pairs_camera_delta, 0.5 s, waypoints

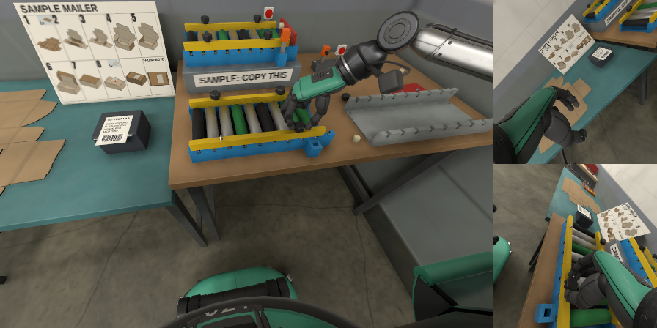R 131 -101 444, -3 58 82, -98 -16 8, 25, tips 15 22 124, 24 62 125, 6 63 125, -10 40 66, -21 39 59. L -591 77 147, -3 57 82, -2 82 -57, 46, tips 15 -16 124, 24 -78 126, 7 -77 125, -10 -40 66, -22 -39 59. Base. Head -10 45. Camera 1244, 3 -58 -81

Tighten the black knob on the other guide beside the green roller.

R: position x=+0 y=+1 z=+0 rotation rx=-0.1 ry=+1.4 rz=+2.0 grip=-18 thumb thumb_x=+1 thumb_y=+25 thumb_z=-6 index index_x=-2 index_y=-13 index_z=-4 middle middle_x=-1 middle_y=-14 middle_z=-5 ring ring_x=+0 ring_y=+0 ring_z=-5 little little_x=+1 little_y=+1 little_z=-5 | L: position x=+0 y=+0 z=+0 grip=-1 thumb thumb_x=+0 thumb_y=-1 thumb_z=+0 index index_x=+0 index_y=+0 index_z=+0 middle middle_x=+0 middle_y=+0 middle_z=+0 ring ring_x=+0 ring_y=+0 ring_z=+0 little little_x=+0 little_y=+0 little_z=-1 | base forward=+0 left=+0 turn_left=+0.0 | head pan=-0.2 tilt=+0.0
